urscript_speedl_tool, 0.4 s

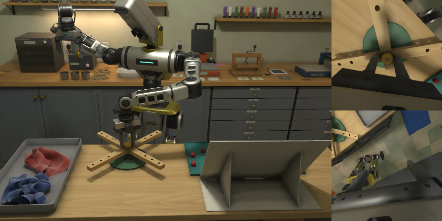R -470 353 1476, 0 100 0, -97 0 26, 110. L -163 678 1165, 0 100 0, 91 0 42, 42. Base. Camera 761, 0 40 92, 100 -1 0

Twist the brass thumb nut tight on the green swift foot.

speedl(in_tool([0.000, 0.000, 0.000, 0.00, 0.00, 0.00]), a=5) # right
rq_move(0) # right
speedl(in_tool([0.000, 0.000, 0.000, 0.00, 0.00, 0.00]), a=5) # left
rq_move(250) # left
set_base([0.000, 0.000, 0.000])
